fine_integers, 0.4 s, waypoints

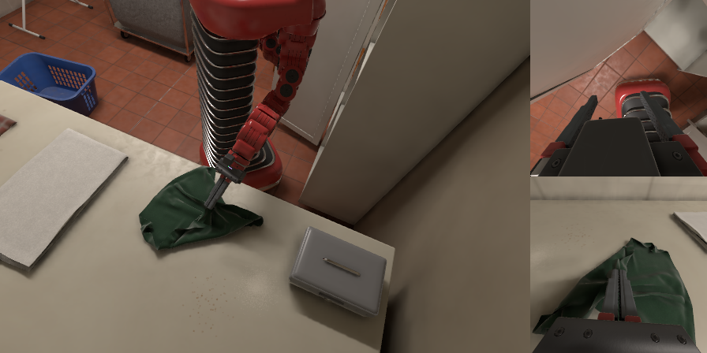R -378 -662 982, -69 -43 -58, -52 85 -1, 2. L 407 169 697, 0 0 -100, 0 -100 0, 80. Camera -451 -1032 1750, 29 45 -84, 92 -38 12
-37837,-66193,98247,5977,-21259,3178,170,40656,16881,69721,-31390,2,19,8000

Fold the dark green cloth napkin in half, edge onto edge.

-38185,-65211,97387,5880,-21406,3040,281,40674,16865,69703,-31404,2,32,8000
